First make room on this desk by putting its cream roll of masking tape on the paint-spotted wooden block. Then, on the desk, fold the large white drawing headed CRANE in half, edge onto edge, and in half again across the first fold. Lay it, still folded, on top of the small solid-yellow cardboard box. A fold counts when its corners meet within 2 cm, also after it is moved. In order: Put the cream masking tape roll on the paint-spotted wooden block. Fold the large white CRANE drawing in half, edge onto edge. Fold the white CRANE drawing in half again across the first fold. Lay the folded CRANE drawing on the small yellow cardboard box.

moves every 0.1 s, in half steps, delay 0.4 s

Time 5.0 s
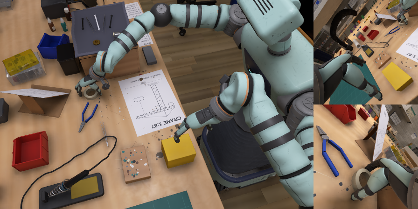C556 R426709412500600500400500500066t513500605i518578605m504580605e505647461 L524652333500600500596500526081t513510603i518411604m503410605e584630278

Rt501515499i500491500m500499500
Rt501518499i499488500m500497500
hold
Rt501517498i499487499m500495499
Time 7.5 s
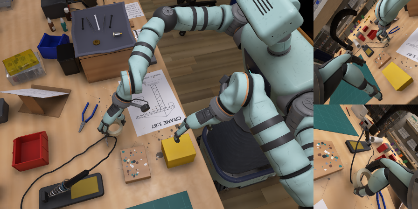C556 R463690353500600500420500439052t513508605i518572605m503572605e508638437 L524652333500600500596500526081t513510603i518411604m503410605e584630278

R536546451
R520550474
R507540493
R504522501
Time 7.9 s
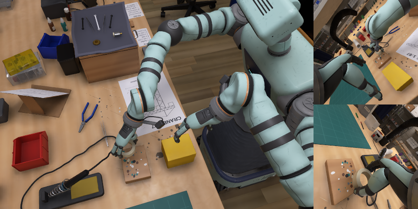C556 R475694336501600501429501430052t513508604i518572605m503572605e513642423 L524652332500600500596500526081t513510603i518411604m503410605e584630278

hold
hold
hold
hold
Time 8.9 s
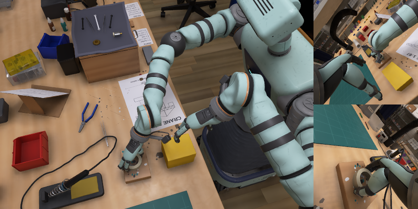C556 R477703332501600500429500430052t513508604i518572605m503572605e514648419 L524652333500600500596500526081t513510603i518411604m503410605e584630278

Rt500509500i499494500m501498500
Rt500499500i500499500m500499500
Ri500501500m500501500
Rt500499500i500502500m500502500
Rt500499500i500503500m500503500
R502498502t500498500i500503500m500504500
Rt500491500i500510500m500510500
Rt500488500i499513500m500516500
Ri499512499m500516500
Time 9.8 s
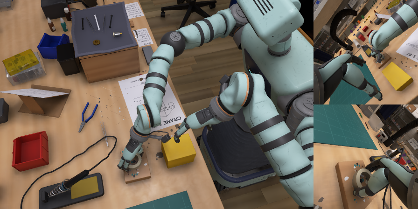C556 R477703332501600500429500430056t513505605i518574605m503573605e514648420 L524652333500600500597500526081t513510603i518411604m503410605e584630278

Ri500504499m500513499
Rt500499500i500499500m500501500
Rt500502501i500499501
Rt500511502i500497501m500494501
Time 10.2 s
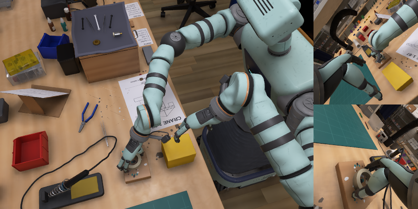C556 R477703332500600500429500430077t512495605i518585605m503585605e514648420 L524652333500600500597500526081t513510603i518411604m503410605e584630278

Rt500518503i500493502m500493501
Rt500517502i500490502m500493501
Rt500509501i500494501
R503490504t500501500i500499500m500499500e503494495
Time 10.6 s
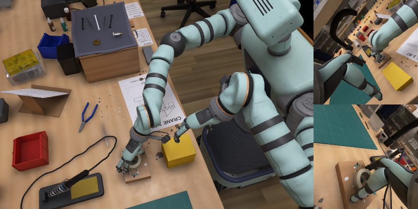C556 R477703332501600500429500430081t512494605i518585606m503590605e514648420 L524652333500600500596500526081t513510603i518411604m503410605e584630278

R503474504t500495499i500504499m500501500
R503454508t500492499i500505499
R509438517t500487497i500507498m500503499
R519442535499500504500t500489498
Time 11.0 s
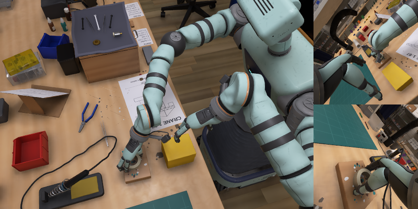C556 R477703332501600500429501430060t512507607i518577607m503583606e514647419 L524652333500600500596500526081t513510603i518411604m503410605e584630278

R531462561498500511500
R539482580497500515500
R542490586497500515500
R543492580496502513500
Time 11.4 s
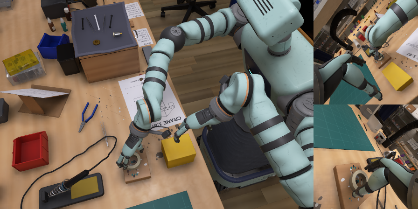C556 R478693334500600500429500430073t512498605i518583606m503585605e513639425 L524652332500600500597500526081t513510603i518411604m503410605e584630278

R540494574496502513500
R528496556497500509500e498484545
R513498528
R505498507
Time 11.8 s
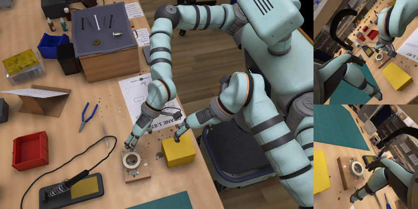C556 R486689350489599496429490430080t512493604i518585605m503586605e509631443 L524652333500600500597500526081t513510603i518411604m503410605e584630278

hold
hold
hold
R500496502
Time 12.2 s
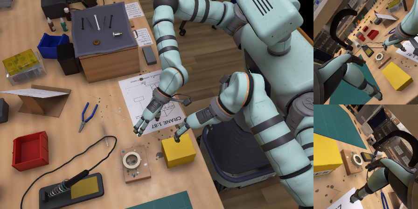C556 R490689359484598494430484431080t512493604i518585605m503586605e509628450 L524652333500600500597500526081t513510603i518411604m503410605e584630278

R500486502500500502500e498506502 L505486503e504486501
R503470504e501502506 L505470503500500502500e515464503
R507456505e507492507 L507456503e519448507
R507448503498500502500e511484506 L507448505498500502500e518442509
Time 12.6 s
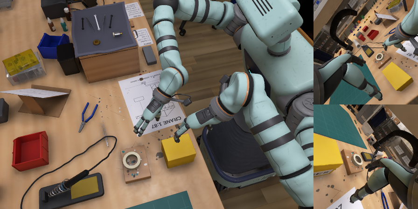C556 R490689359484599495430485431080t512493604i518585605m503586605e509628450 L524652333500600500597500526081t513510603i518411604m503410605e584630278

R502440502e513480506 L505440505e514440510
R500448502e513478504 L503446504e512446510
R500462502e512480500 L498462500e509456506
R500468502e512482500 L498466500e507462505
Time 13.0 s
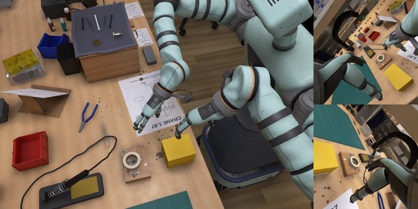C556 R491680359482598495430484431081t512493604i518585605m503586605e510625451 L525643333499600500596501526081t513510603i518411604m503410605e588619279

R500460502e514476499 L500460502e509458506
R502462502e514478499 L503462504e507458507
R502460502e514480499 L503460504e507458507
R500460502e514478499 L500458502e507456507
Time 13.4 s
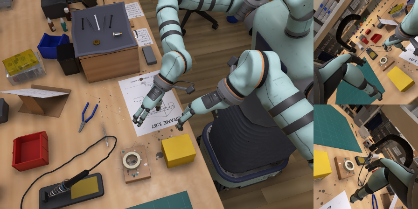C556 R491670359482598495430484431081t512493604i518585605m503586605e513619452 L525634333499600500596501526081t513510603i518411604m503410605e591608281

R500462502e514480498 L500462502e505460507
R500464502e514482498 L500464502e505462507
R500466502500500498500e514486498 L498464502500500500500e505460507
R500468502e514490498 L498468502500500498500e505460507
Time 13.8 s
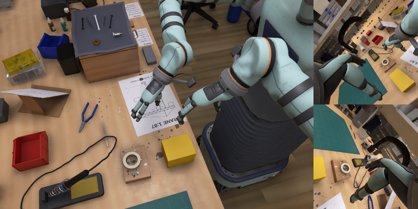C556 R491662359482598495430484430081t512493604i518585605m503586605e517613452 L525625333499600500596501526081t513510603i518411604m503410605e594598282

R501476504e514496498 L500476502e503466506
R500490502500500500500e508512497 L500488502e500482502
R500500502e502516500
Re499512496 L498500500
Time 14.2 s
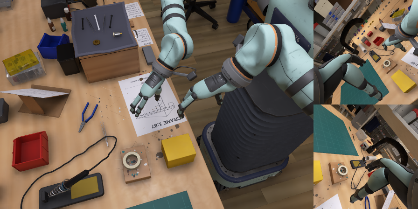C556 R490654359483598495430484431081t512493604i518585605m503586605e520609452 L524618333500600500596500526081t513510603i518411604m503410605e596588284

hold
L503494504500500500500
Rt500502500i500498500m500498500
R514500520497502507500t500507500i500492500m500492500
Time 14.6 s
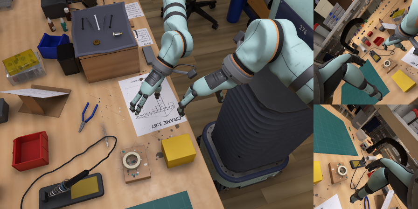C556 R490654359484599495430485430081t512493604i518585605m503586605e521611452 L524618333500600500596500526081t513510603i518411604m503410605e596586284

R526510542495502515500t500513500i500487500m500487500
R538520564494502523500t500512500i500488500m500487500 L494512511502500502500
R547528579493502528500t500511500i500494500m500488500 L484536523505500503500
R552532584491502530500t500505500i500494500m500495500 L476558535507498503500
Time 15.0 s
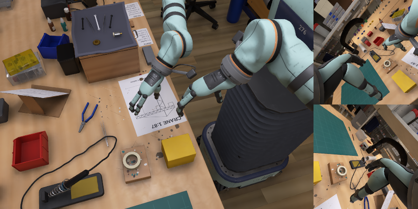C556 R491655360481598494430483431075t512495605i518582605m503584605e521611454 L524617333500600500596500526081t513510603i518411604m503410605e596586284

R552532586490502532500i500499500m500500501 L471572542509496504500
R552532586490502532500t501513499i500491500m500497500 L467578545511498506500
R552534584492502532500t500502500i500498500m500498500e527556570 L467580545511498506500
R552534584492502532500t501510499i500492499m500495499e533554569 L470582546509498504500
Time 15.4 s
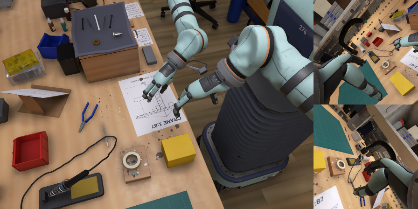C556 R500661376462592489434465433049t512508605i518571605m503569605e521619470 L521625337499600503596500527081t513510603i518411604m503410605e592590285

R552534584490504532500t500496500i500502500m500499500e539556570 L470582546509498504500
R552536586490504532500e545552567 L467582545509498506500
R552538584492502532500m500501500e548546564 L467580543511496506500
R549542583492502534500m500501500e551542560 L467582545511496506500
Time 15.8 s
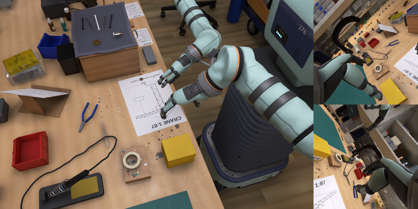C556 R510668394441579483444445438039t513514604i518565605m503567605e527632486 L513644347496599511596501529081t513510603i518411604m503410605e582601288

R547548581490504534500e552540552 L467582545509498506500
R544556577490504532500e552540541 L469584542509498506500
R541562572492504532500e553542533 L470584538509498506500
R538570566492502534500e553548521 L475588533
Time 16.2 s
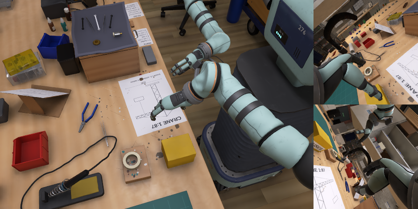C556 R520676412424561479459428444043t513512604i518567605m503567605e538642501 L505662357492598518595502531081t513510603i518411604m503410605e574615294

R535576561490502532500e555556510 L480592526
R527580548491502530500e555564498 L487594517
R519584535491502530500e554570484 L493592507
R509574519492502526500e546564473 L498576500
